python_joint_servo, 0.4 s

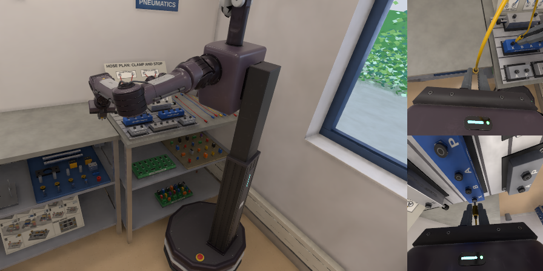R joints 29 -4 -32 76 -50 -58 31, 554 131 932, 33 47 -82, -82 57 0, 13. L joints 28 81 -40 108 -47 -4 75, 518 340 991, 49 -30 -82, -53 -85 0, 13. Torso joints 815. Base. Camera -458 1032 1612, 43 -75 -51, -82 -56 14
right.servo_j([0.513, -0.069, -0.561, 1.318, -0.868, -1.007, 0.548])
right.gripper.move(0.013)
left.servo_j([0.482, 1.420, -0.690, 1.879, -0.813, -0.061, 1.314])
left.gripper.move(0.013)
torso.move(0.815)
base.move(0.000, 0.000, 0.000)

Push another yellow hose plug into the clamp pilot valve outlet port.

right.servo_j([0.513, -0.063, -0.572, 1.307, -0.850, -0.991, 0.537])
right.gripper.move(0.000)
left.gripper.move(0.000)
